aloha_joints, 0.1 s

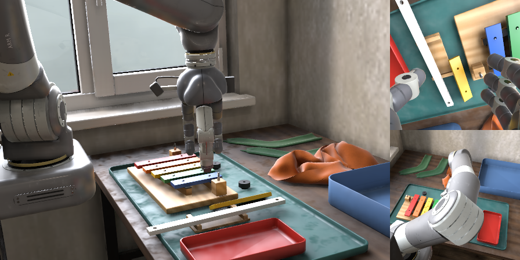R joints 111 39 104 130 -65 80 -78, 378 -163 897, 0 -1 -100, 33 94 -1, 87, tips 0 -56 176, 30 54 178, 0 54 178, -30 54 178. Torso joints 605. Camera 22 -1067 1197, 34 91 -25, 93 -36 -5
[1.937, 0.689, 1.814, 2.269, -1.134, 1.402, -1.357, 0.57, 0.000, -0.056, 0.176, 0.030, 0.054, 0.178, 0.000, 0.054, 0.178, -0.030, 0.054, 0.178, 0.605]

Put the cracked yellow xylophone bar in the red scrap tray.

[1.900, 0.721, 1.849, 2.301, -1.152, 1.414, -1.124, 0.67, 0.000, -0.066, 0.176, 0.030, 0.064, 0.178, 0.000, 0.064, 0.178, -0.030, 0.064, 0.178, 0.606]
